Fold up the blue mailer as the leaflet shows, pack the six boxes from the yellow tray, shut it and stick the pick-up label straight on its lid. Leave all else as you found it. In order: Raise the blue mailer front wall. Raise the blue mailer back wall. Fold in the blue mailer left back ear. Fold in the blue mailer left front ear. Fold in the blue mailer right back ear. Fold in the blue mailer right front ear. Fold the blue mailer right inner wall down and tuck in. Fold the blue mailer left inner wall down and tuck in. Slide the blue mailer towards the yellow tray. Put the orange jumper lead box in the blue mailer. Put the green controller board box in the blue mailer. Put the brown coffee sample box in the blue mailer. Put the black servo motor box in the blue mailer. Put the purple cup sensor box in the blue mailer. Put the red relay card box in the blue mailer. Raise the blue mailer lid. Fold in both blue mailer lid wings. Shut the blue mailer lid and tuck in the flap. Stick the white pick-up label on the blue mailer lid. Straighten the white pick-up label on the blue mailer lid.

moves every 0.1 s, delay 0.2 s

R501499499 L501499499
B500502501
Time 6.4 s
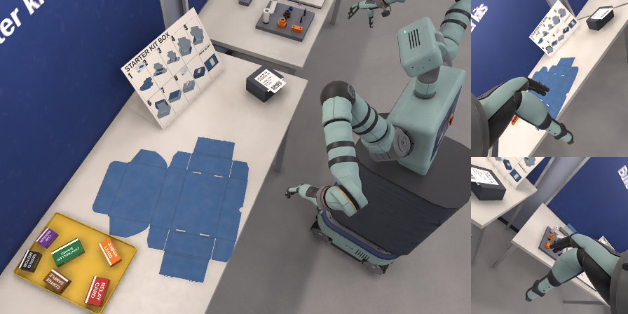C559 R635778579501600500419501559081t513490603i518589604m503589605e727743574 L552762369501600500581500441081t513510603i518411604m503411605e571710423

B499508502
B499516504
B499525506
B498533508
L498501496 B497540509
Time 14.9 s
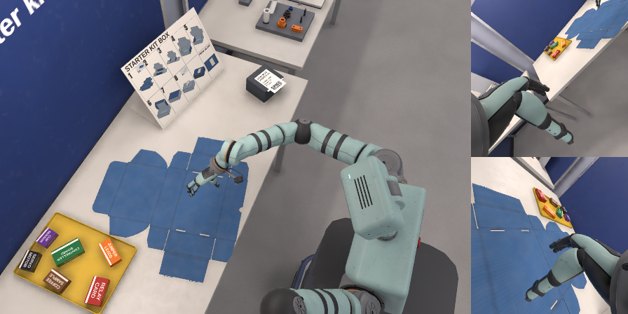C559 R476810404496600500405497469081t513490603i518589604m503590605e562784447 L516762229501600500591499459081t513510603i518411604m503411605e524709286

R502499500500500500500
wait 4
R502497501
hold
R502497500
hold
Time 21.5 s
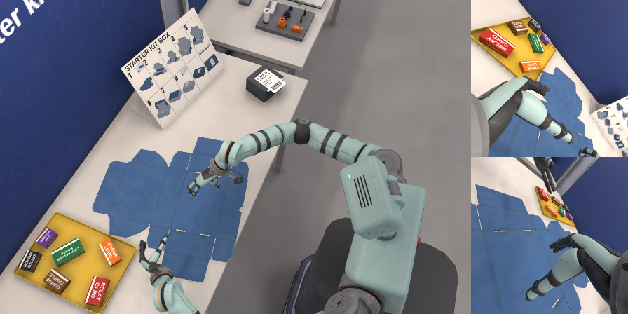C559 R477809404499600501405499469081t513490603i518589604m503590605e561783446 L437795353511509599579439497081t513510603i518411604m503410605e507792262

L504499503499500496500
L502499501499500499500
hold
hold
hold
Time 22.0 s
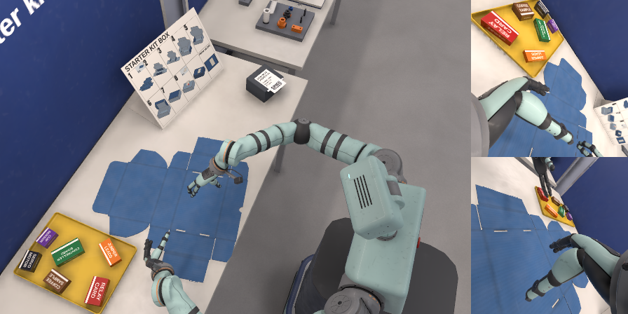C559 R477809404499600501405499469081t513490603i518589604m503590605e561783446 L439797355513511599572430499081t513510603i518411604m503410605e506790263

hold
L502497501
L503496501
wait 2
R502499501
R502504501
R502510501
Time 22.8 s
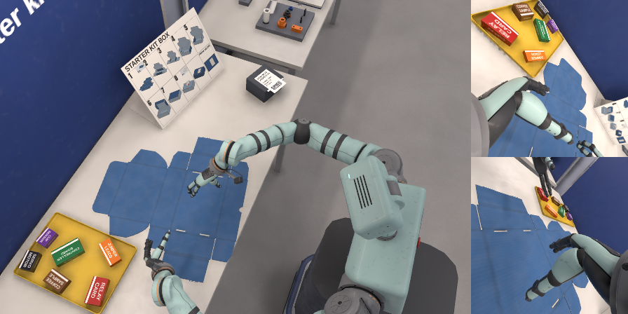C559 R477809404499600501405499469081t513490603i518589604m503590605e561783446 L440796355513512598572430499081t513510603i518411604m503410605e506789263

R501516501
R501520502
R502522503
R502521503
R502522502
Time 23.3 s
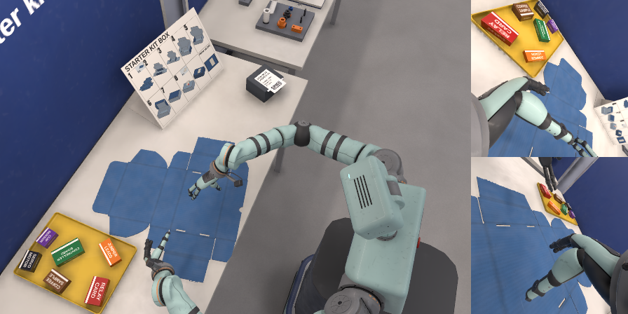C559 R477817404499600501405499469081t513490603i518589604m503590605e562787446 L440796355513512598572430499081t513510603i518411604m503410605e506789263

R502521501
R502515501500501501500
R502509501
R502505500500500500500
R502503500
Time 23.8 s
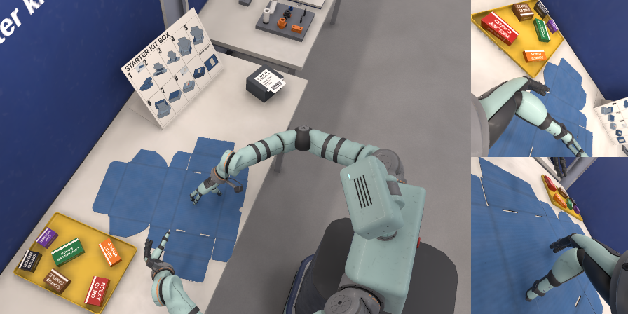C559 R477828405499600501405499469081t513490603i518589604m503590605e564794446 L440796355513512598572430499081t513510603i518411604m503410605e506789263

R501502501
R501502501
hold
hold
R505501499
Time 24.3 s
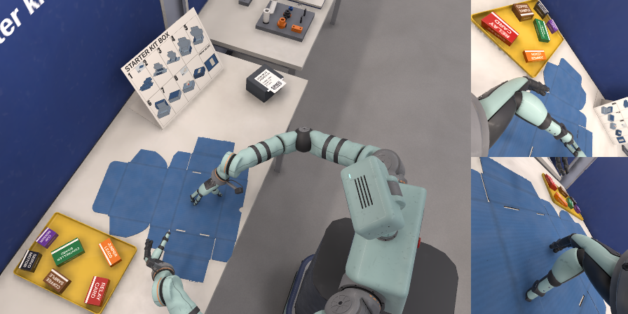C559 R477830405498600501405498469081t513489603i518589604m503590605e564795445 L440796355513511598572430499081t513510603i518411604m503410605e506789263

R509501497500501500500
R514501496500502500500
R518501495500503499500
R519501494500504499500t503499500m500498501
R520501493499504500500
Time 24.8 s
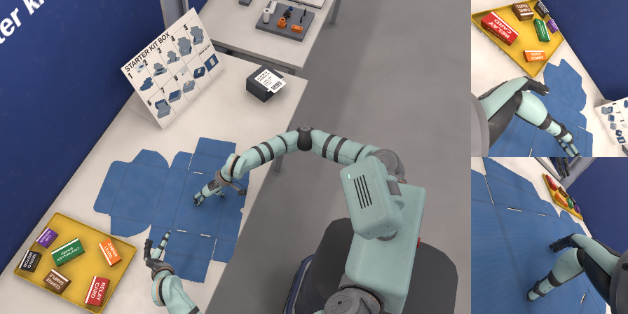C559 R481831403498600501404498471081t511490603i518589604m503591605e566796447 L440796355513511598572430499081t513510603i518411604m503410605e506790263

R520501494500503500500t504499500m501496501
R521501495500503499500
R521502494499503499500
R520502493500503499500t503498500
R520502493500504499500m500497501
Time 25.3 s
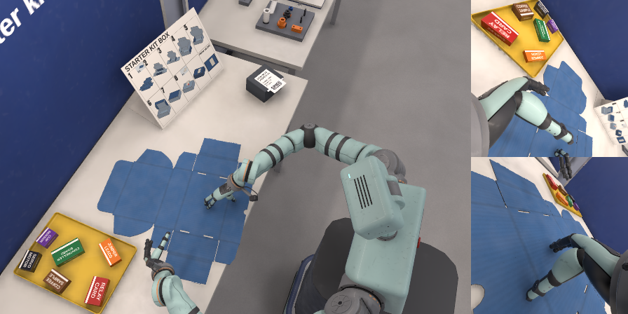C559 R491831400498600501403498478081t512490603i518589604m504590605e570797451 L440796355513511598572430499081t513510603i518411604m503410605e506790263

R520502493500504500500m500497501
R520502493500503499500t503498500m500496501
R520502493500503499500
R520502493499504499500
R520502493499504499500
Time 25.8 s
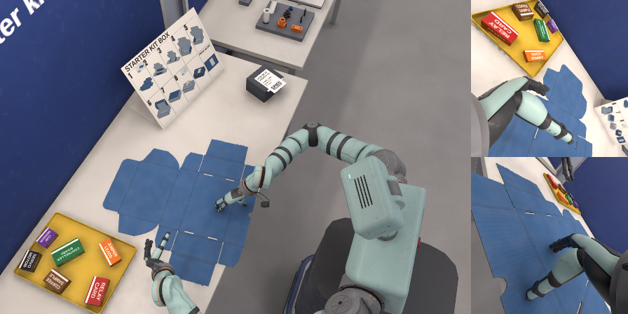C559 R501831396498600501401498484081t513490603i518589604m503590605e574799453 L440796355513511598572430499081t513510603i518411604m503410605e506790263

R519502494500503499500
R517502495500503499500
R513502496
R510502497500501499500
hold
